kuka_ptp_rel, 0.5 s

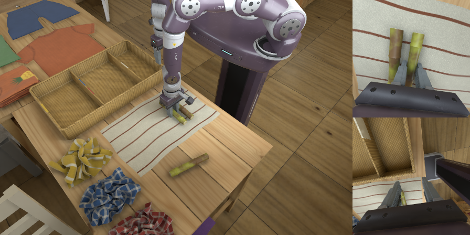R joints 6 -9 68 121 -34 0 -61, 222 -206 143, 0 0 -100, -100 0 0, 55. L joints -38 60 18 98 0 4 -54, 339 -27 16, 0 0 -100, 100 -3 0, 25. Torso joints 805. Base. Camera 778 462 831, -42 -44 -79, -72 69 -1

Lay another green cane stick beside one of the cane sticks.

L: PTP_REL {A1 0.07, A2 -0.05, A3 0.05, A4 0.00, A5 1.14, A6 -0.01, A7 -1.15}
L: GRIP(40.4)
